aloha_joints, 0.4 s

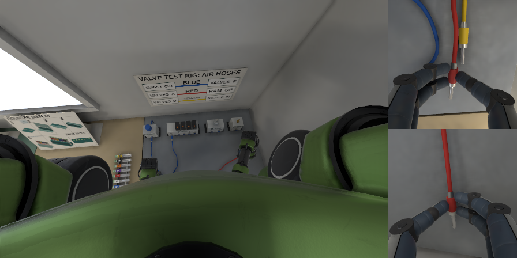R joints 30 -20 99 -31 -104 -52, 216 -363 890, 0 0 -100, 94 35 0, 7, tips 0 -13 144, 12 11 146, -12 11 146. L joints 1 -40 110 -7 -109 -10, 103 235 893, 0 0 -100, -98 17 0, 7, tips 0 13 144, 12 -11 146, -12 -11 146. Torso joints 840. Base. Head -5 69. Camera 86 -5 1819, 36 -3 -93, -8 -100 0
[0.011, -0.706, 1.918, -0.128, -1.900, -0.182, 0.06, 0.000, 0.013, 0.144, 0.012, -0.011, 0.146, -0.012, -0.011, 0.146, 0.526, -0.352, 1.728, -0.540, -1.823, -0.906, 0.06, 0.000, -0.013, 0.144, 0.012, 0.011, 0.146, -0.012, 0.011, 0.146, 0.840, 0.000, 0.000, 0.000, -0.080, 1.201]

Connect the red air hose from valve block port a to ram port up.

[-0.191, -0.761, 2.110, -0.087, -1.940, -0.152, 0.00, 0.000, -0.009, 0.132, 0.012, 0.006, 0.138, -0.012, 0.007, 0.138, 0.401, -0.369, 1.874, -0.526, -1.905, -0.961, 0.00, 0.000, 0.009, 0.132, 0.012, -0.006, 0.138, -0.012, -0.006, 0.137, 0.840, 0.000, 0.000, 0.000, -0.081, 1.201]
